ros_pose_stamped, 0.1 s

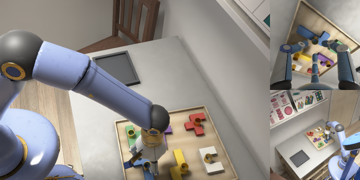R 519 -118 89, 0 0 -100, 0 100 0, 44, tips 0 -30 147, 26 15 146, -26 15 146. Base. Camera 393 -410 864, 15 59 -79, 97 -24 1
pose: {position: {x: 0.5188, y: -0.1184, z: 0.0893}, orientation: {x: 0.000, y: -1.000, z: 0.000, w: 0.000}}
gripper: {position: 0.0442}
thumb: {thumb_x: 0.0000, thumb_y: -0.0299, thumb_z: 0.1465}
index: {index_x: 0.0261, index_y: 0.0149, index_z: 0.1465}
middle: {middle_x: -0.0263, middle_y: 0.0154, middle_z: 0.1464}
base: {forward: 0.0000, left: 0.0000, turn_left: 0.000}

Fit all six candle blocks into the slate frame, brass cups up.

pose: {position: {x: 0.5186, y: -0.1193, z: 0.0841}, orientation: {x: 0.000, y: -1.000, z: 0.000, w: 0.000}}
gripper: {position: 0.0445}
thumb: {thumb_x: 0.0000, thumb_y: -0.0301, thumb_z: 0.1466}
index: {index_x: 0.0256, index_y: 0.0146, index_z: 0.1465}
middle: {middle_x: -0.0267, middle_y: 0.0155, middle_z: 0.1465}
